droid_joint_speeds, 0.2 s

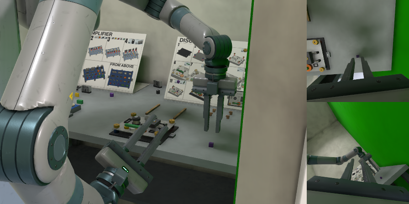R joints -39 37 -36 99 23 74 -148, 221 -216 169, 81 36 46, 59 -43 -69, 30. L joints 69 3 -106 88 69 -73 -47, 492 -95 68, 0 0 -100, 65 -76 0, 25. Torso joints 929. Base. Camera -197 -957 512, 46 83 -31, 88 -48 1

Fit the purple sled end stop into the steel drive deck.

[0.00, 0.00, 0.00, 0.00, 0.00, 0.00, 0.00, 0.76, -0.03, 0.00, -0.01, -0.02, -0.02, 0.02, -0.01, 0.80, 0.000, 0.000, 0.000, 0.00]
